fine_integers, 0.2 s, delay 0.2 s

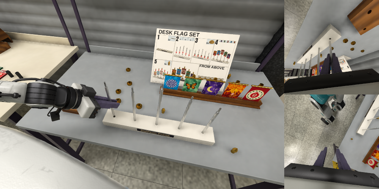R 300 -361 338, 0 1 -100, 87 50 0, 38. L 403 281 122, 63 -32 -70, 46 89 1, 9. Base. Head 25 48. Camera 142 33 557, 61 28 -74, 42 -91 0
30027,-36136,33824,-15772,-27141,-80,3838,40267,28072,12246,5578,22973,-2219,898,0,0,0,4359,8356

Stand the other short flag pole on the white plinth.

30022,-36118,33833,-15773,-27143,-78,3838,40212,28100,11068,5569,22977,-2248,0,-2,2,3,4335,8347
